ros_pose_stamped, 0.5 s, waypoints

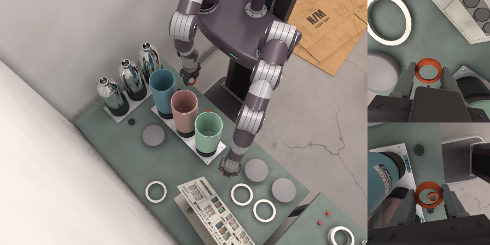R 250 -89 210, 0 0 -100, -100 0 0, 50. L 436 350 91, 1 0 -100, 39 -92 0, 50. Base. Camera 755 446 1574, -22 -27 -94, -71 70 -4
right_pose: {position: {x: 0.2498, y: -0.0887, z: 0.2102}, orientation: {x: -0.708, y: 0.707, z: 0.000, w: 0.002}}
right_gripper: {position: 0.0498}
left_pose: {position: {x: 0.4363, y: 0.3503, z: 0.0905}, orientation: {x: 0.980, y: 0.197, z: 0.003, w: 0.002}}
left_gripper: {position: 0.0498}
base: {forward: 0.0000, left: 0.0000, turn_left: 0.000}

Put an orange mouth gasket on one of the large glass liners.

right_pose: {position: {x: 0.2658, y: -0.1217, z: 0.3679}, orientation: {x: -0.665, y: 0.747, z: 0.003, w: -0.002}}
right_gripper: {position: 0.0397}
left_pose: {position: {x: 0.4308, y: 0.3504, z: 0.1515}, orientation: {x: 0.980, y: 0.201, z: 0.002, w: -0.002}}
left_gripper: {position: 0.0397}
base: {forward: 0.0000, left: -0.0001, turn_left: 0.000}
